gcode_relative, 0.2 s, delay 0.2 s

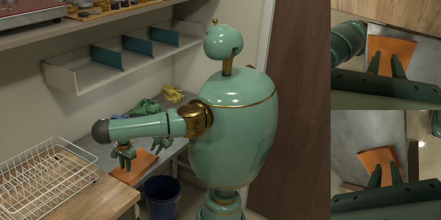R 377 48 932, 39 12 -91, -92 0 -39, 22. L 405 235 925, 1 0 -100, 100 0 1, 27. Base. Camera -517 1103 1919, 54 -69 -48, -79 -61 -1

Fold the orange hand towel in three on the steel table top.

T1 G91 G1 X21.5 Y6.4 Z-7.1 A-1.1 B5.7 C0.0 S15.8
T2 G91 G1 X9.1 Y-3.7 Z-7.0 A0.0 B-0.7 C0.0 S17.7
